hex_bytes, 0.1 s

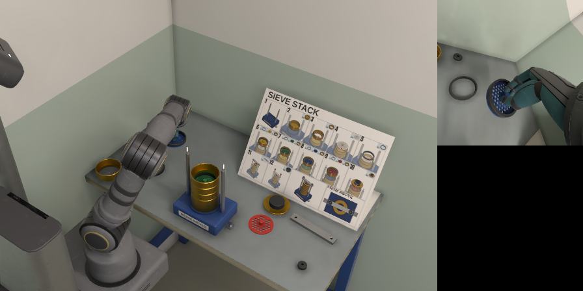R -129 1058 1271, 0 100 0, -12 0 99, 5, tips 13 30 104, 17 49 105, 3 46 105. Base. Camera 1207, 1 65 76, 100 -1 0

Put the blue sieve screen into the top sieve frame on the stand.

7467307927F7807875FFF800800800800800800800800800800800800
